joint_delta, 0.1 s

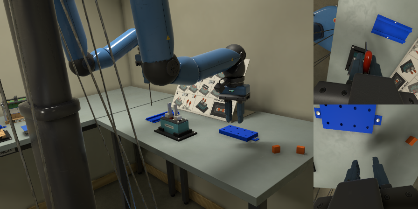R joints 7 -3 97 0 -94 -14, 416 -256 906, 0 0 -100, 11 -99 -1, 31. L joints -7 1 114 0 -115 96, 426 172 1020, 0 0 -100, 100 -2 0, 16. Torso joints 843. Base. Camera -410 -699 1238, 68 68 -27, 68 -72 -10

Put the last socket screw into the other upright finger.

R532511479495511553500 L462504497505501625493 B500500500
